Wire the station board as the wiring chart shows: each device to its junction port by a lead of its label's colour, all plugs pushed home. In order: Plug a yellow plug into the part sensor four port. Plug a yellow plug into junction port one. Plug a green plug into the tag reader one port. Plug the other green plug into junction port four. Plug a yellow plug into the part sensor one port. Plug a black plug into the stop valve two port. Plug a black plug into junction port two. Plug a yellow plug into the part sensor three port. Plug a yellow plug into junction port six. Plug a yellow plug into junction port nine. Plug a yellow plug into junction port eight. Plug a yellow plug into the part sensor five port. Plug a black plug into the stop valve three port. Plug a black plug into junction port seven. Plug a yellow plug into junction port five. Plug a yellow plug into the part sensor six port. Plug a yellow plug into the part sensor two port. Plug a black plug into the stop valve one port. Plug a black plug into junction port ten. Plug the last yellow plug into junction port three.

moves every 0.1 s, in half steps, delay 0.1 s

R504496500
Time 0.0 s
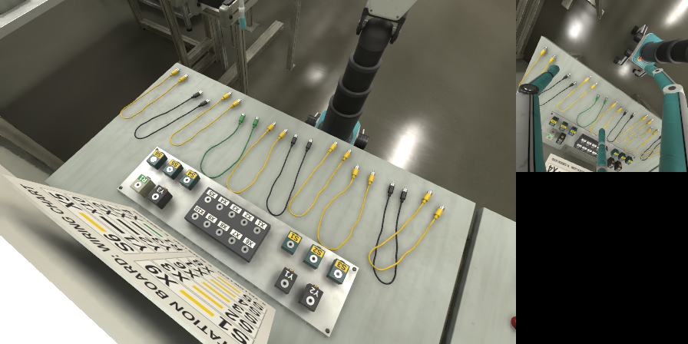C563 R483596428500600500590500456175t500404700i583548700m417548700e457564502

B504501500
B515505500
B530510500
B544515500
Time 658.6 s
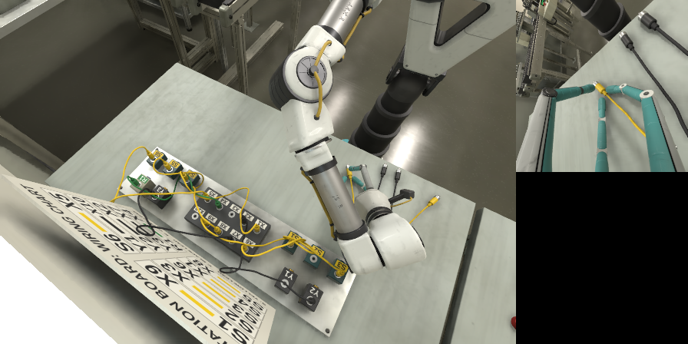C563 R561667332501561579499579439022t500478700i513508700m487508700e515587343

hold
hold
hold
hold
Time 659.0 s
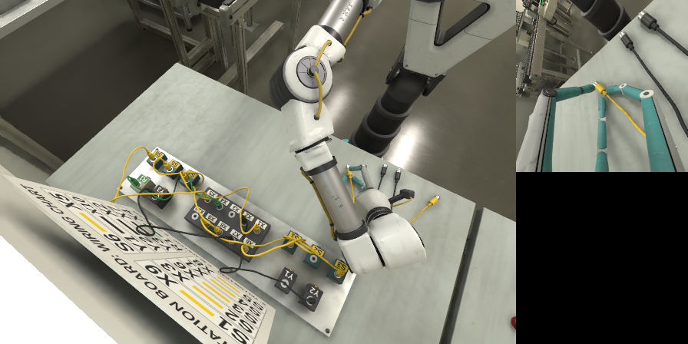C563 R561667332501561579499579439022t500478700i513508700m487508700e515587343

hold
R504502502
hold
hold
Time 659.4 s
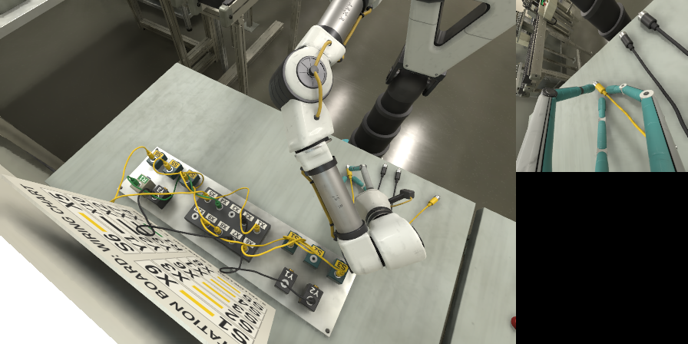C563 R561667332501561579499579439022t500478700i513508700m487508700e515587343

hold
hold
hold
hold
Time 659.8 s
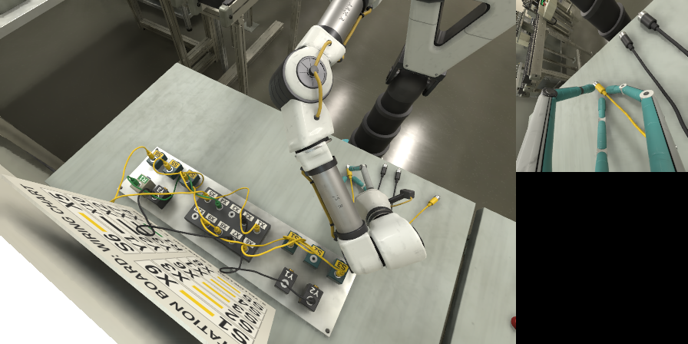C563 R561667332501561579499579439022t500478700i513508700m487508700e515587343

hold
hold
hold
hold
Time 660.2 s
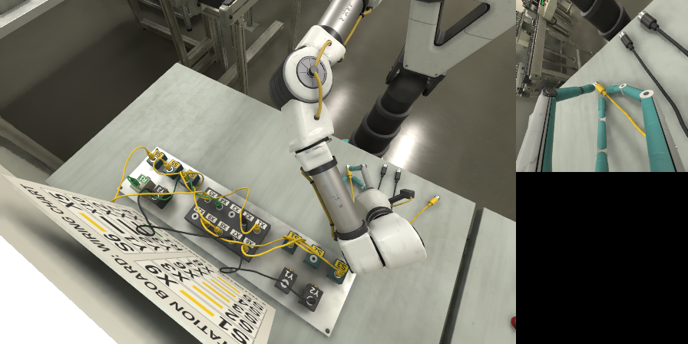C563 R561667332501561579499579439022t500478700i513508700m487508700e516587343

Ri496498500m504498500
Ri497498501
R504502502i497498501m503499501
Ri497498501m504499501
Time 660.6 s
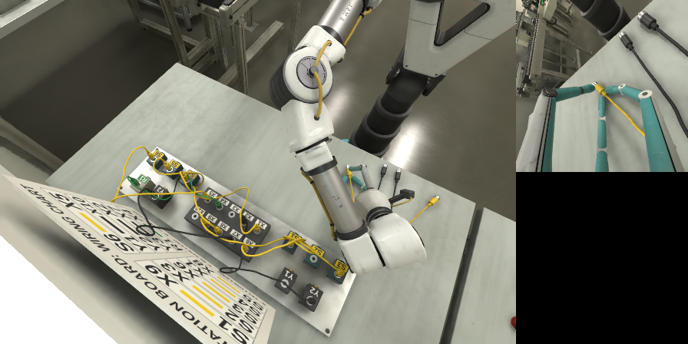C563 R561667332501561579499579439018t500478700i511506700m490506700e516587343

Ri495498500m504499500
Ri494498499m506499499
Ri493499498m507499498
Ri495501498m506500498
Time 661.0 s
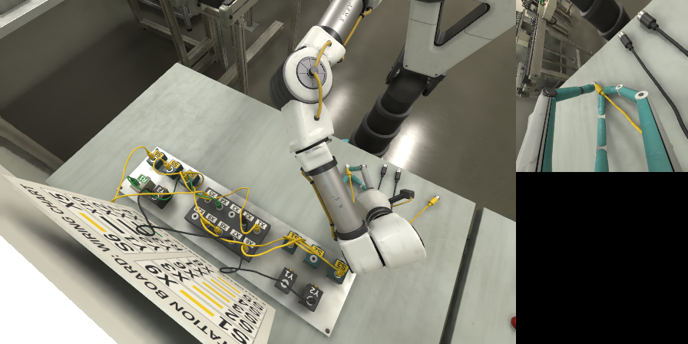C563 R562668332501561579499579439015t500478700i509504701m491504701e516587343

Ri496503498m505502498
Ri496504498m505503498
hold
Ri495503498m505502498
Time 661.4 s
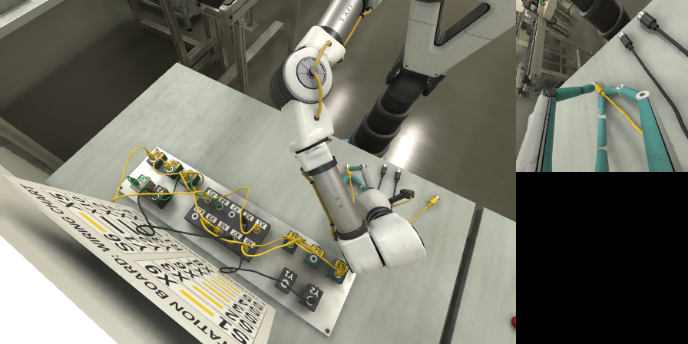C563 R562668332501561579499579439015t500478700i509505700m492505700e516587343

hold
hold
R500488496498500502500
R499474492494500501500
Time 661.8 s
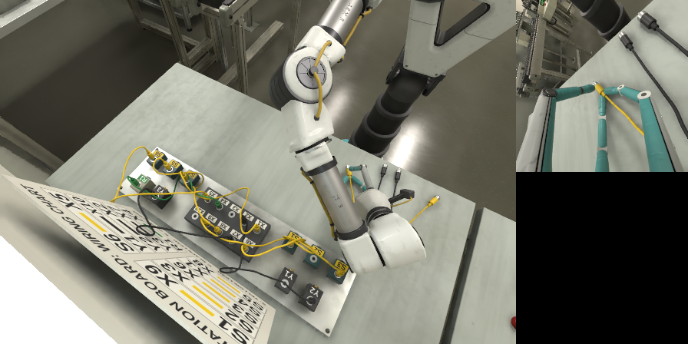C563 R562668332501561579499579439016t500478700i509506699m492506699e516587343

R497454488481504504500
R497440486469506507500
R496430483461510510500
R494428479459510512500
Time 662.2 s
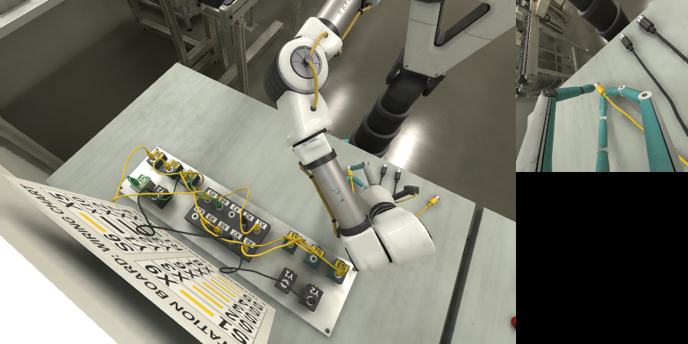C563 R561662330501568573497573432018t500478700i509508699m492508699e512581345

R490430477457510512500e452416535
R487436473457510512500e458420538
R483440470457510510500e460426540
R481444466459510510500
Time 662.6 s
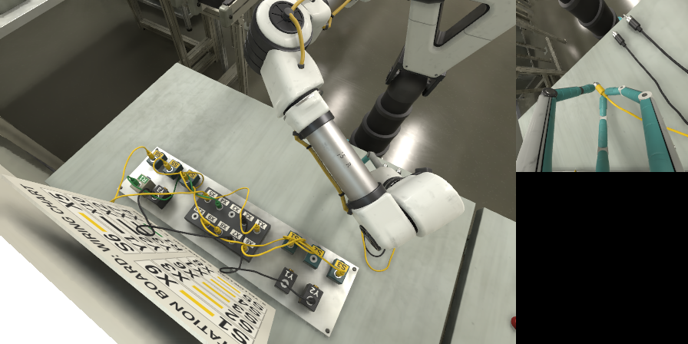C563 R559652325499584554488553416018t500478700i509508699m492508699e503567351

R478452464459510510500
R476454461459510512500
R472458459457510512500
R472462459457510512500
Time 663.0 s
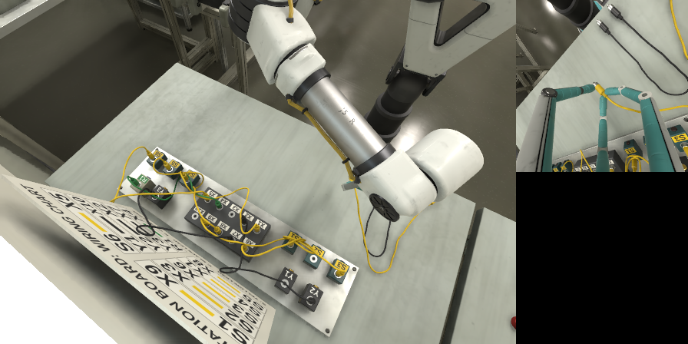C563 R555644317496595532480530407018t500478700i509508699m492508699e497556357

R470468455457510512500
R473472453457510512500
R475478453457510512500
R473482453457510512500
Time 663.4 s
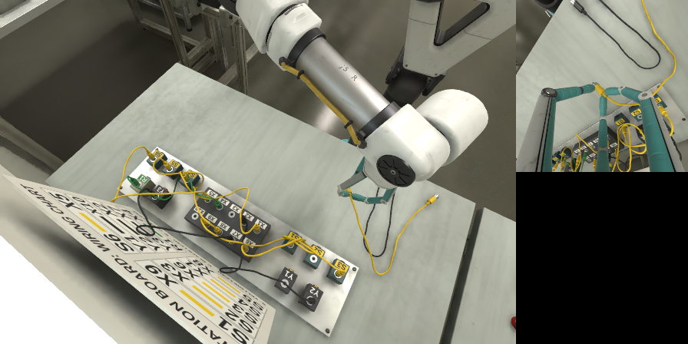C563 R549639308491599507474504404018t500478700i509508699m492508699e493550364

R471490453457508512500e483478530
R467494450457508512500
R467498448457508512500
R469502449457510512500
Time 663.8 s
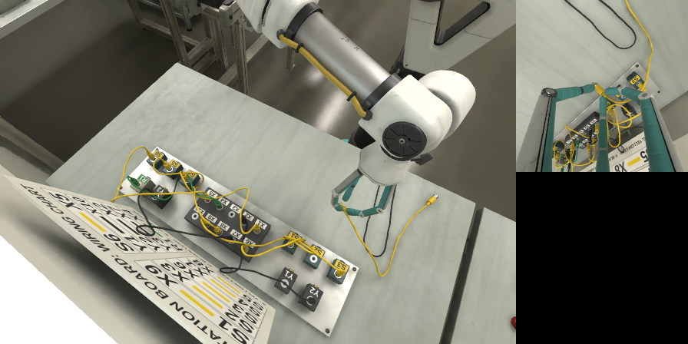C563 R543637298484597483469478407018t500478700i509508699m492508699e491546368

R469506449457510512500
R471512451457510512500
R471518451457508510500
R471526451461508510500
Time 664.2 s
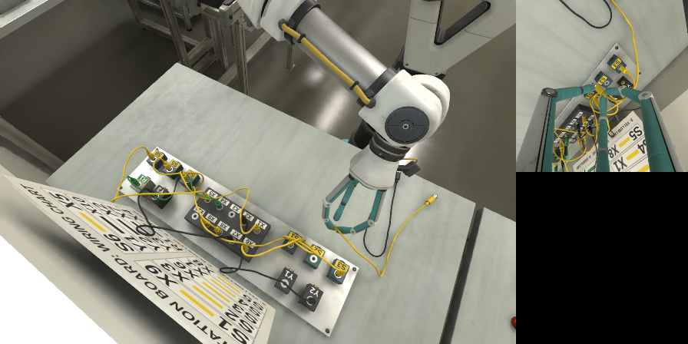C563 R537638288476589460466454418018t500478700i509508699m492508699e489546370

R473534453473506507500
R476538457
R483534466
R488526477
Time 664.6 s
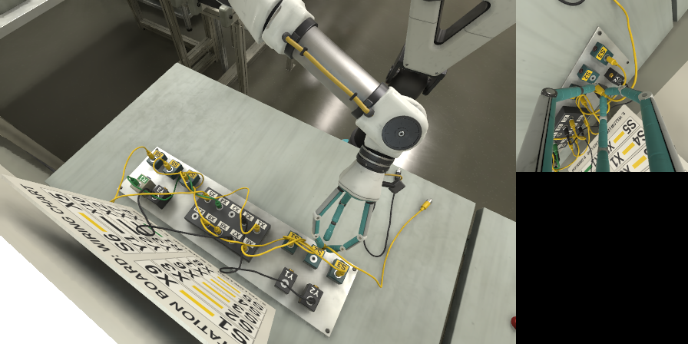C563 R531644277471579446465439429018t500478700i509508699m492508699e489551368

R493516487
R497508494
R500504498
hold
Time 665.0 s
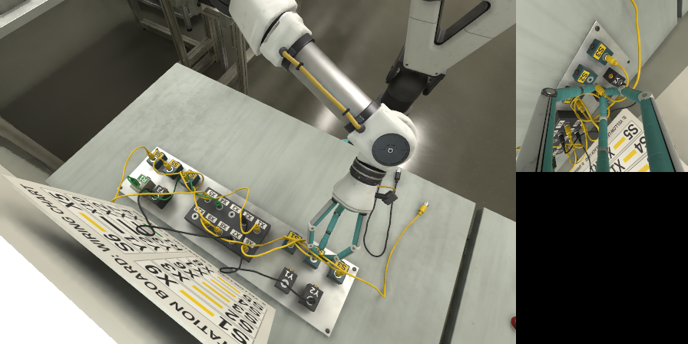C563 R529647275471579446466439429018t500478700i509508699m492508699e490553368

hold
hold
hold
R502496500498500498500
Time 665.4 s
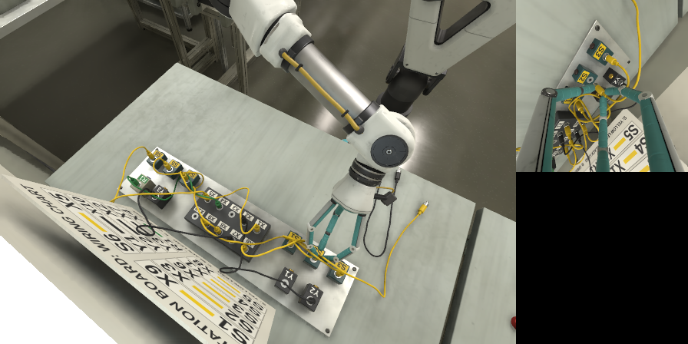C563 R529647275471579446466439429018t500478700i509508699m492508699e490553368

R502498502499508492500
R502498504497518486500
R500500504498526480500
R500502502496528479500
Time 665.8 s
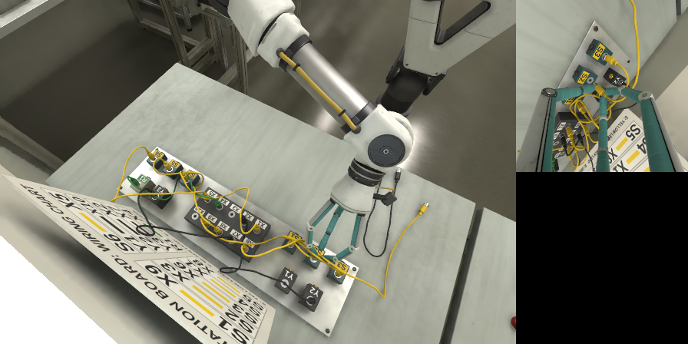C563 R529647275472580447460440431018t500478700i509508699m492508699e489554368

R502506502497520486500
R504508502
R504506500
R504506498
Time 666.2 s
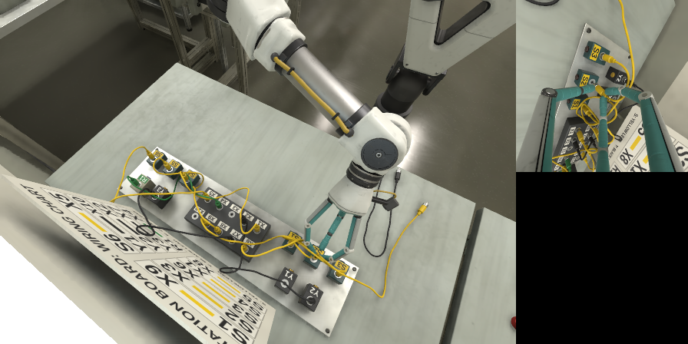C563 R529648276473582449447443437018t500478700i509508699m492508699e488556369

R504504500
R504504502e500498500
R504502502
R504502502
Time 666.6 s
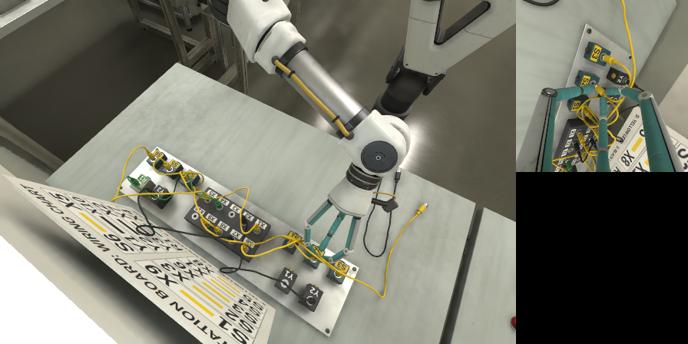C563 R529650275472582449446443438018t500478700i509508699m492508699e488557368

R502504500
hold
R500502500
R502502502
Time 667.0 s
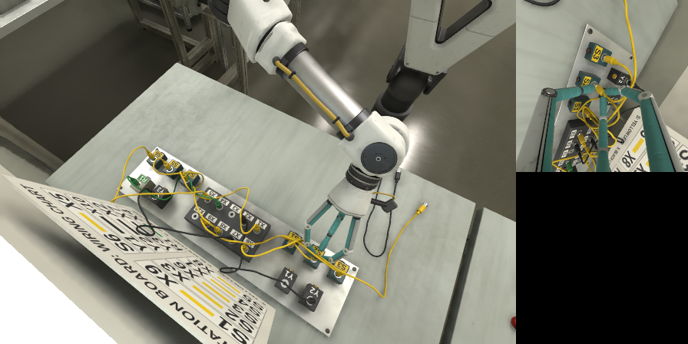C563 R529650275473582449446443438018t500478700i509508699m492508699e489556368

hold
hold
hold
R502500500
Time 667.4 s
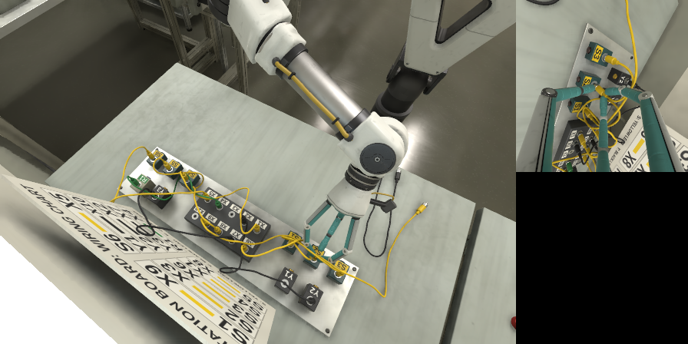C563 R529651276472582449446443438018t500478700i509508699m492509699e489557368

hold
hold
hold
hold
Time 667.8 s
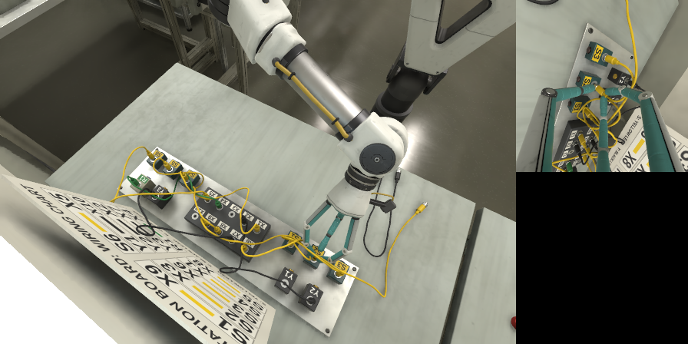C563 R529651275472582449446443438018t500478700i509508699m492509699e489557368

Ri499494501m500493501
Ri500493501
Ri500493501m500493501
Ri497495500m503494500
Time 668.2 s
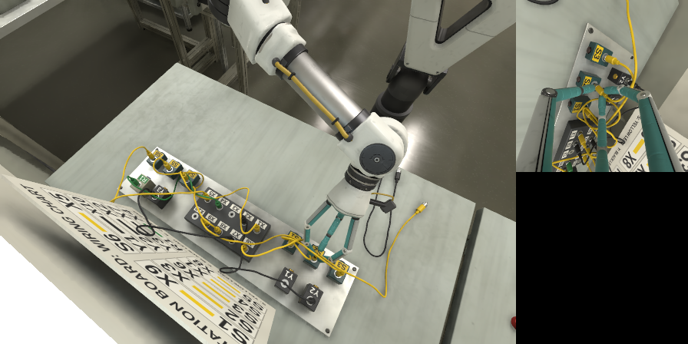C563 R529651276472582449446443438016t500478700i510504701m491504701e489557368

Ri494497499m506495498
Ri490500497m508498497
hold
hold
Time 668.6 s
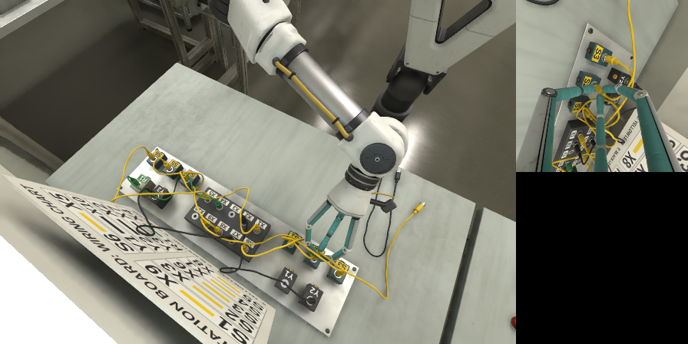C563 R529651276472582449447443438014t500478700i510501701m492501701e489557368

Ri494502498m505503498
Ri493503498m506504498
Ri492503498m507503498
Ri491501497m509500497
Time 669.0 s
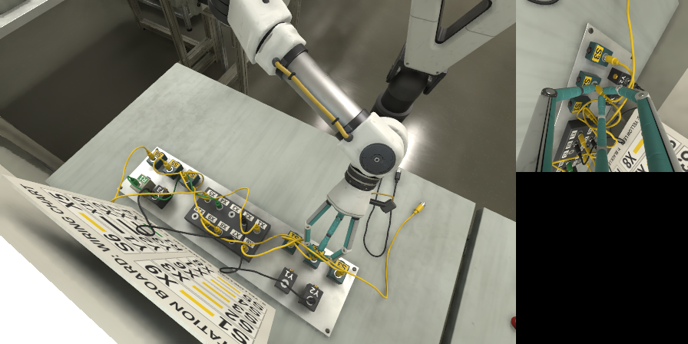C563 R529651276472582449446443438014t500478700i508504700m492505700e489557368

Ri490499497
Ri491498497m508497497
R504500502
R506502503
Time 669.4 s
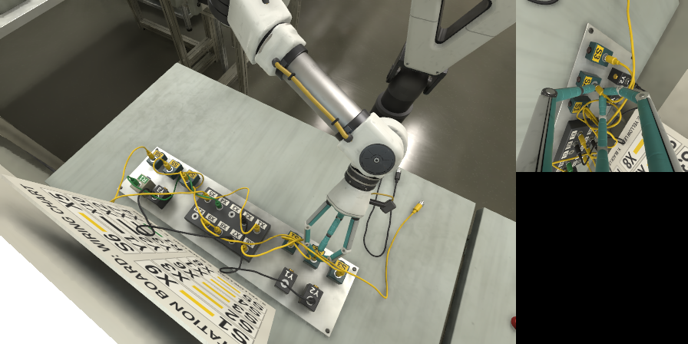C563 R529651276472582449446443438015t500478700i507505700m492506700e489557368

R506506503
R506508503
R504510502
R504510502
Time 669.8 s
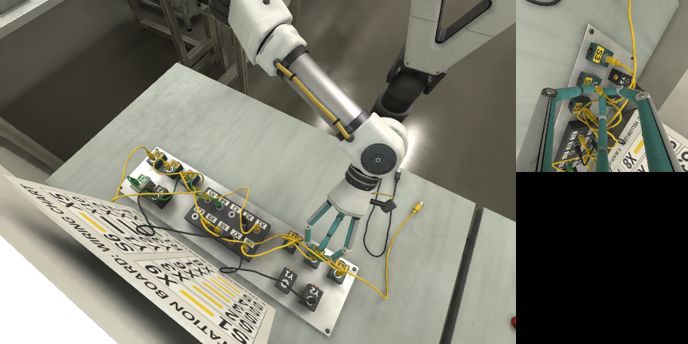C563 R529652276472581449447443438015t500478700i507506700m492506700e489557368

hold
hold
hold
Rm505497499
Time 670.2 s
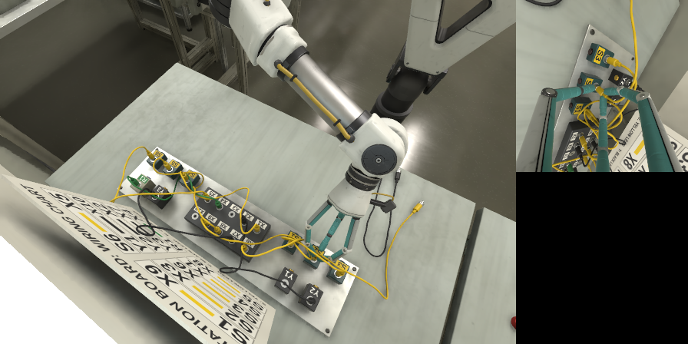C563 R529652276472581449447443438016t500478700i507506700m492507700e489558368

R502508502i494498498
R502510502
R502512502i494497498m506496498
R502512502
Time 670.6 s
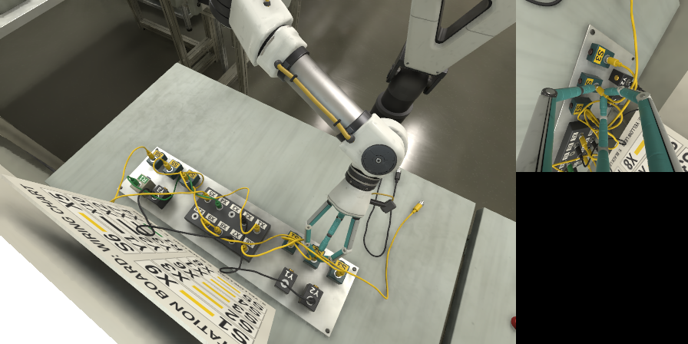C563 R529652276472581449447443438017t500478700i508508700m492509700e489558367

R502514502
R502514502
R502516502
hold
